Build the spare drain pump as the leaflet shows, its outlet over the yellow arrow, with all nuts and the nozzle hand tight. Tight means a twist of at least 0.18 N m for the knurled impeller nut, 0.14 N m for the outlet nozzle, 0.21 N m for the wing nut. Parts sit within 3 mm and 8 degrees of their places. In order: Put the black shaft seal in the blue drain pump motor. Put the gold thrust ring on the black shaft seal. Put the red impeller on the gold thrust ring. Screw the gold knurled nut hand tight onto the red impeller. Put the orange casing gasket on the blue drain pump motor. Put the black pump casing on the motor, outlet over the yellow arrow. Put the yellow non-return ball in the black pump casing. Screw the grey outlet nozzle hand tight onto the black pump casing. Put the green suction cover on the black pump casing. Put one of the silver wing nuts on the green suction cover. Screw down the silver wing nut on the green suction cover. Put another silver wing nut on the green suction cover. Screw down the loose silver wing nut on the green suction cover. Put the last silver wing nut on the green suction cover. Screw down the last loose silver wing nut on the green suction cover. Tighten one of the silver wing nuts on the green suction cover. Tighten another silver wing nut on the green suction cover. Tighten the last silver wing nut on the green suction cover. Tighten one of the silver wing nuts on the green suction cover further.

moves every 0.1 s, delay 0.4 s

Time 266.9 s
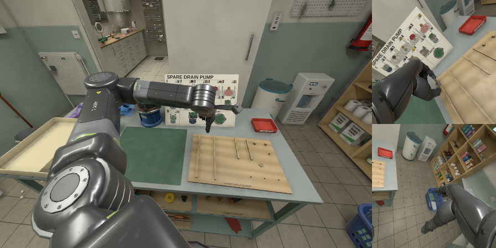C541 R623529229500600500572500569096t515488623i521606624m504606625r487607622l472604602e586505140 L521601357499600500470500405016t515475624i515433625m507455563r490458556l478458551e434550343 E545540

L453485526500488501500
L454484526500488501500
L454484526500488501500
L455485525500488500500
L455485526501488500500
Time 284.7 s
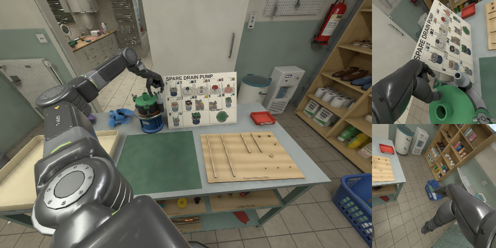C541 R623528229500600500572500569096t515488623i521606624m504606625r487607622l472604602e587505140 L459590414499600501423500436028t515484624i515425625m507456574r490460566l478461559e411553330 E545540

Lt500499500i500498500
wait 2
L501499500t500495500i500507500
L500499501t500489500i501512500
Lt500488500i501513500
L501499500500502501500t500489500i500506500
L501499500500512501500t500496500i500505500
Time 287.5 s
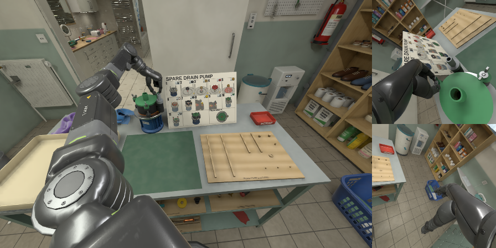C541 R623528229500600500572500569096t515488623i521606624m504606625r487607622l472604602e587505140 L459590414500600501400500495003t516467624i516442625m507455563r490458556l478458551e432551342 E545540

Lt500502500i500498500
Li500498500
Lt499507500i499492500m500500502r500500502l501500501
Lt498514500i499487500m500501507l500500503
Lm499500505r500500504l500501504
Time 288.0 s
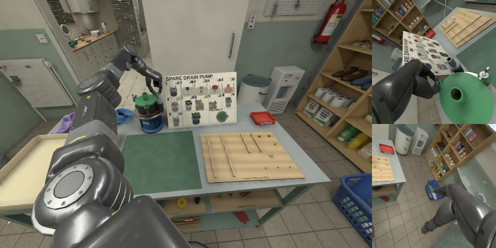C541 R623528229500600500572500569096t515488623i521606624m504606625r487607622l472604602e586505140 L459590414500600501400500495006t517469624i516440626m507456563r490459557l478459552e431551342 E545540

Lt499506500m499500503r500501504
Lm500500505l501502504
Lm500500506r500500502
Lr500500502l501501503
Lr500500502
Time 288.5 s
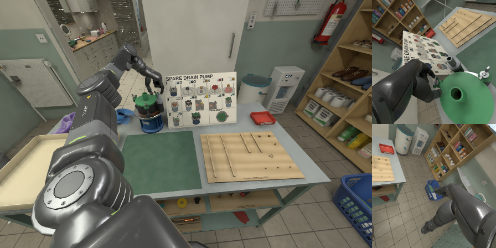C541 R623528229500600500572500569096t515488623i521606624m504606625r487607622l472604602e586505140 L459590414500600501400500495025t515482624i515427625m506456568r490459560l478460555e432551342 E545540

Lr500500502e502505500
Lr500500502
Le503507501
Lt499499500
Le503508500
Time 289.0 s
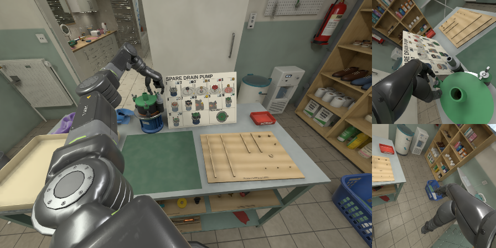C541 R623528229500600500572500569096t515488623i521606624m504606625r487607622l472604602e587505140 L459590414500600502400500495025t515481624i515426625m506456574r490460565l479461559e432552342 E545540

R501500499
Le506508503
hold
Le506508502
hold
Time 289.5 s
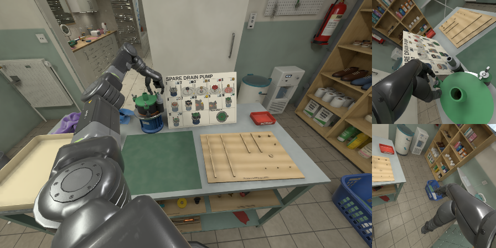C541 R623528229500600500572500569096t515488623i521606624m504606625r487607622l472604602e587505140 L459590414500600502400500495024t515480624i515426625m506456574r490460566l479461559e433555342 E545540

Le505506501
Le507506502
L501489499
L500473499
L500470497500494501500
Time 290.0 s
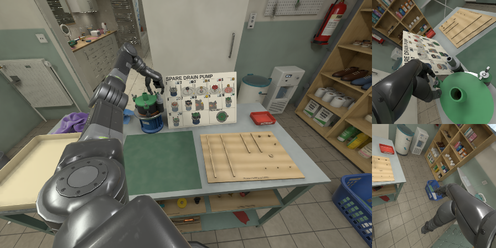C541 R623528229500600500572500569096t515488623i521606624m504606625r487607622l472604602e586505140 L459590414500600501400500495024t515480624i515426625m506456574r490460566l479461559e435558343 E545540

L499480493500485501500
L497488491500478500500
L496492490500473500500e452511475
L497494488500468500500e442492466
L498496486500466499500e441466460
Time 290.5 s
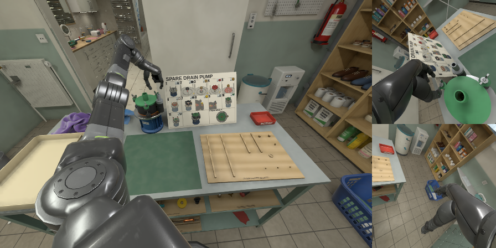C541 R623528229500600500572500569096t515488623i521606624m504606625r487607622l472604602e586505139 L458581414499600501401499488024t515480624i515426625m506456574r490460566l479461559e437557344 E545540

L499496485500465499500e452447460
L499498485500464499500e468445464
L499499486500463499500
L497499487500463499500
L496500488500464499500
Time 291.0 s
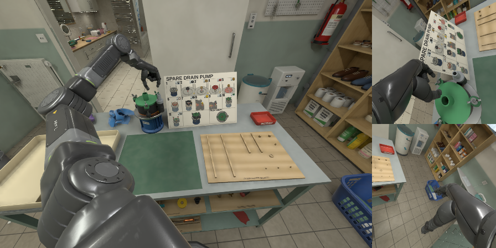C541 R623528229500600500572500569096t515488623i521606624m504606625r487607622l472604602e587505140 L457578408498600501422499438024t515480624i515426625m506456574r490460566l479461559e411556329 E545540

L496500488501463499500
L497500487500463500500
L497499486500464500500
L497499486500464500500
L498499487500463500500
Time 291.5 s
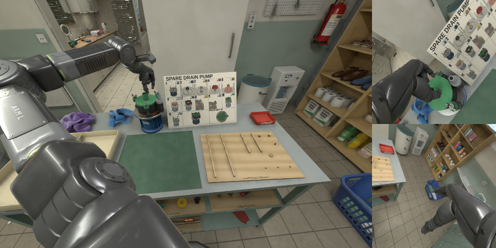C541 R623528229500600500572500569096t515488623i521606624m504606625r487607622l472604602e586505140 L454578401498600500478499403024t515480624i515426625m506456574r490460566l479461559e401533315 E545540

L498499488500463500500
L498500488500464500500e516495515
L498501488499463500500e520486513
L499502490499464500500e523484513
L500504491500468500500e521490513
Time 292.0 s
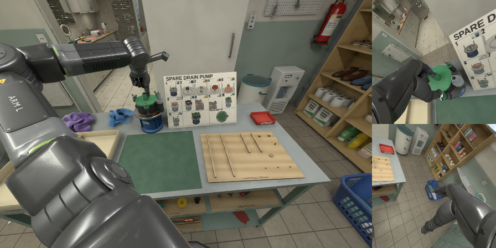C541 R623528229500600500572500569096t515488623i521606624m504606625r487607622l472604602e586505140 L452578393499600500544500410024t515480624i515426625m506456574r490460566l479461559e404525316 E545540

L500511492500478500500e512498509
L499520493499490500500
L499524495
L499522498500500499500
L500514500
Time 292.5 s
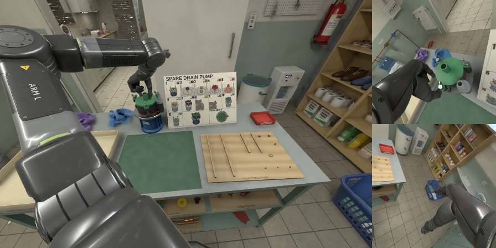C541 R623528229500600500572500569096t515488623i521606624m504606625r487607622l472604602e586505140 L450580388499600499588500453024t515480624i515426625m506456574r490460566l479461559e414520323 E545540

L501505500500500500500
hold
hold
hold
hold
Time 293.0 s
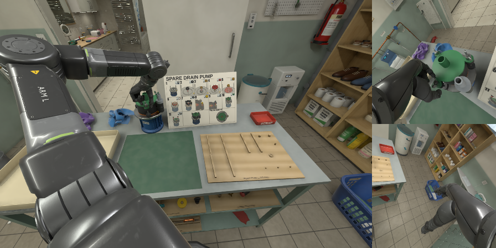C541 R623528229500600500572500569096t515488623i521606624m504606625r487607622l472604602e587505140 L450590386500600499590499457024t515480624i515426625m506456574r490460566l479461559e415524325 E545540

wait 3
L500499501t500496500i500505500
Lt500490500i500510500
Lt500488500i500512500
L500500500500503500500t501489500i501511500
L500499500500517500500t501497499i501505499
L501499500500532500500t501488496i502513495m500500498r500500498l500499498e480497480
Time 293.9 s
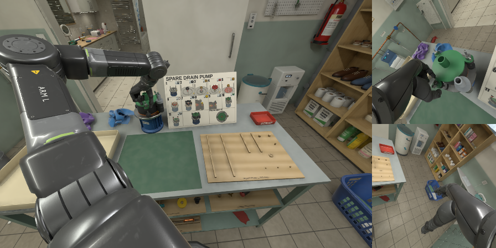C541 R623528229500600500572500569096t515488623i521606624m504606625r487607622l472604602e586505140 L450589386500600498590500457021t515478624i515428626m506456574r490460566l479461559e415524325 E545540

L501499500500539500500t502479492i504521491m500500497r500500497l501500497
L500498500500540500500t502477491i504523490m500500497l501500497
L500498501501540500500t501484495i502514495m500500497r500500497l501499497
L500498501501541500500t500490497i499508497m500500497r500500497l501500498
L501498501500541500500t501489497m500500497l500500498
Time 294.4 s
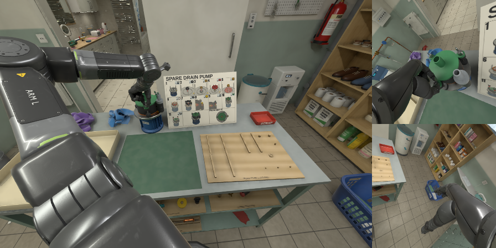C541 R623528229500600500572500569096t515488623i521606624m504606625r487607622l472604602e586505140 L450590386500600498572499431003t516467624i516441624m506456573r490460565l479461558e410524321 E545540

L500499501500540500500t500486495i501512496m500500497r500500497l500500498
L500499501500538500500t500484494i503515494m500500497l500500498
L500498501500537500500t499480492i503518492m500500497r500499497l500499498
L500498502500536500500t498478491i504521490m500500497e486527497
L500498502500537500500t498476490i505524489m500500497l500499499
